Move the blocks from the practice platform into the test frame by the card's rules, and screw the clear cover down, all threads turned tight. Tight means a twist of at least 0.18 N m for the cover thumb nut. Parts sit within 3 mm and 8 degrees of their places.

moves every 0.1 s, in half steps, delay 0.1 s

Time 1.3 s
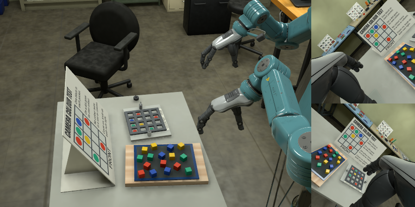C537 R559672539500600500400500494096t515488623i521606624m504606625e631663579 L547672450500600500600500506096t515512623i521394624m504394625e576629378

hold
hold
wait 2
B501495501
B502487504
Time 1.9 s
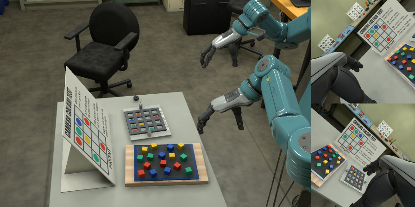C537 R559672539500600500400500494096t515488623i521606624m504606625e630663580 L547672450500600500600500506096t515512623i521394624m504394625e576629378

B502478507
B503469509
B505462511
B506455513
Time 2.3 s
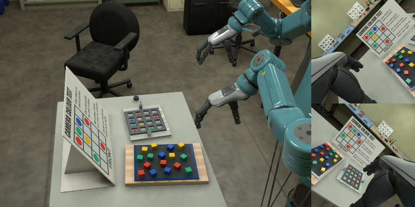C537 R555672549500600500400500492096t515488623i521606624m504606625e625663592 L545671460500600500600500509096t515512623i521394624m504394625e576629389

R498500502 B506449515
B507443516
B508439518
B509435519
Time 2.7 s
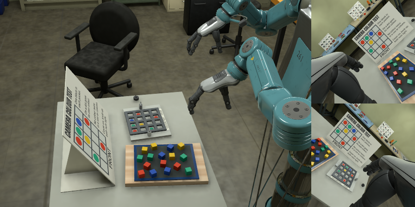C537 R546672569500600500401500487096t515488623i521606624m504606625e614663614 L541671479500600500599500513096t515512623i521394624m504394625e575629409

B509433520
B509432520
B509432520
B509432520
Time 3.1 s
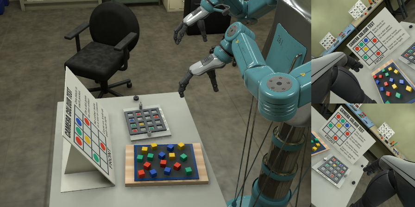C537 R533672592500600500402500481096t515488623i521606624m504606625e599663642 L534672502500600500598500520096t515512623i521394624m504394625e572629435

B508434519
B508437518
B508441517
B507446516
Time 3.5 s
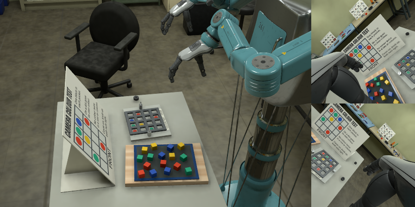C537 R521672613500600500403500475096t515488623i521606624m504606625e583663666 L526672523500600500597500525096t515512623i521394624m504394625e569629458

B506453514
B505460512
B504467510
B503474508
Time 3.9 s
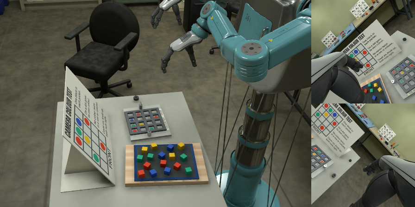C537 R512672626500600500404500471096t515488623i521606624m504606625e572663682 L520672537500600500596500529096t515512623i521394624m504394625e565629473

B502482505
B501491503
hold
hold
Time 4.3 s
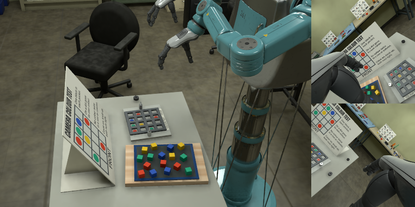C537 R509672630500600500404500470096t515488623i521606624m504606625e569663686 L519672540500600500595500530096t515512623i521394624m504394625e565629477

hold
hold
hold
hold
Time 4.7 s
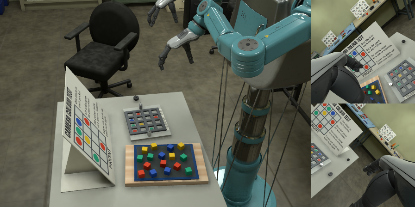C537 R509672630500600500404500470096t515488623i521606624m504606625e569663686 L519672540500600500595500530096t515512623i521394624m504394625e565629477

hold
hold
R498506500 L500506500e502518502
R498516500e498500513 L500516500e503540504
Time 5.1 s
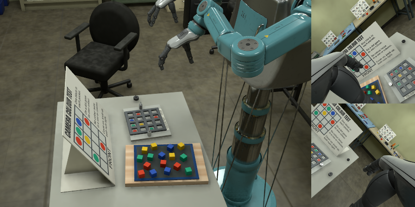C537 R509672629500600500404500470096t515488623i521606624m504606625e569663686 L519672540500600500595500530096t515512623i521394624m504394625e565630477

R498528500e496502521 L500526500e503556506
R500536500e497516517 L500536500e501566506
R498546500500500498500e497534507 L500544500e503572506
R498556498e502544500 L498552500e503576506
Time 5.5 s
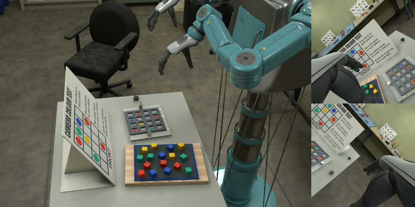C537 R509680629501600500404500470096t515488623i521606624m504606625e569666689 L519679540500600500595500530096t515512623i521394624m504394625e565644478

R498560498e504546499 L498554500e503574506
R498556500502500498500e502546498 L500552500e503570506
R498546500e496542499 L500542500e501560504
R498544498500500498500e496542499 L500540500e499556504
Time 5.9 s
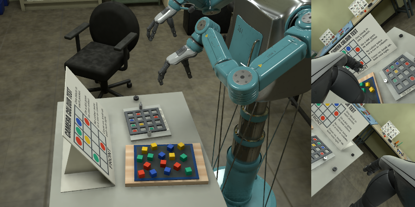C537 R508692629502600501405502470096t515488623i521606624m504606625e569676689 L519690540500600500595500530096t515512623i521394624m504394625e566658479

R498548498500500498500e498542498 L500544500e499558504
R498548500e498542498 L500542500e499558504
R498548500502500498500e496542499 L500542500e497558505
R498550498e496544499 L500544500e499560504
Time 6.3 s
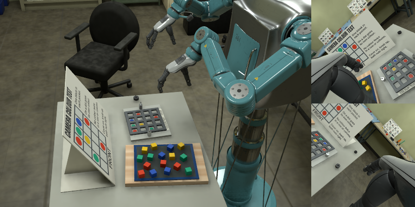C537 R508702629503600501405503470096t515488623i521606624m504606625e569685689 L519699540500600500595500530096t515512623i521394624m504394625e566671480

R496548499502500498500e496542499 L500542500e497558505
R498550498e498542498 L500542500e497556505
R498546500500500498500e496542499 L500540500e497556505
R498548500499500496500e496542499 L500542500e497558505
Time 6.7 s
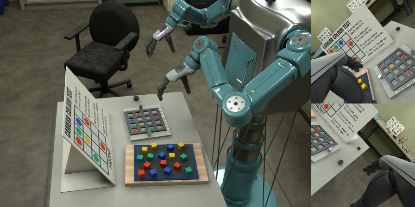C537 R508712629505600501405505470096t515488623i521606624m504606625e568694688 L519708540500600500595500530096t515512623i521394624m504394625e565683481

R496550499e494542499 L500542500e497558505
R496554499502500498500e494544499 L500544500e497560507
R498554498501500496500e493544497 L500544500e495562507
R498554498501500496500e493544497 L500544500e495556505
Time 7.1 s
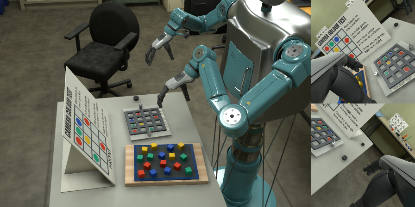C537 R507723629507600502405508470096t515488623i521606624m504606625e567704688 L519717540500600500596500530096t515512623i521394624m504394625e564696482

R498552498e496544499 L500542500e489544498
R496552501502500498500e496544499 L500542500e484534493
R496548501501500496500e492542499 L500540500e482530491
R498538498e488540500 L500530500e481526493
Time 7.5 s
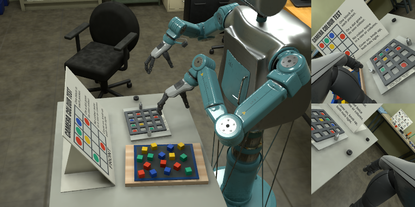C537 R506734629510599503405510470096t515488623i521606624m504606625e566713688 L519726540500600500595500530096t515512623i521394624m504394625e562704481

R498526498e490528500 L500520500e483518495
R500514500e496514501 Le491506497
Re500502500
hold
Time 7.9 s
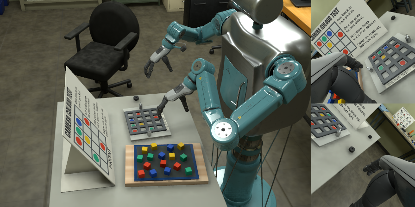C537 R506738629510599503405511471096t515488623i521606624m504606625e564717688 L519729540500600500595500530096t515512623i521394624m504394625e559706481

R500502500
L500502500
hold
Lm500503500
Li498500500m500520498
Li496500500m500547483
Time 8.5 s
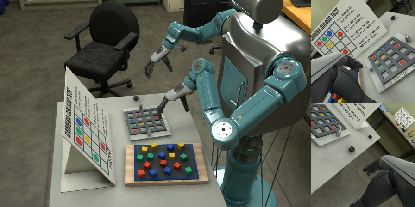C537 R506738629510599503405511471096t515488623i521606624m504606625e564717688 L519729540500600500595500530096t515512623i521394624m504396625e559706481

Li495500500m502555459
Lm502537455
Li498500500m502514469
hold
